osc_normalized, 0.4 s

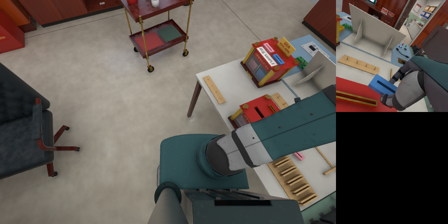R 244 -450 1063, 21 -2 -98, 9 -100 4, 16, tips 15 26 124, 15 68 125, 7 45 63. Base. Head 0 66. Camera -1 173 1716, 41 0 -91, 0 -100 0

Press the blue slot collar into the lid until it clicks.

[0.000, 0.000, 0.000, 0.000, 0.000, 0.000, 1.00, 0.000, 0.000, 0.000, 0.000, 0.000, 0.000, 0.000, 0.000, 0.000, -0.593, -0.062, 0.344, 0.000, 0.000]
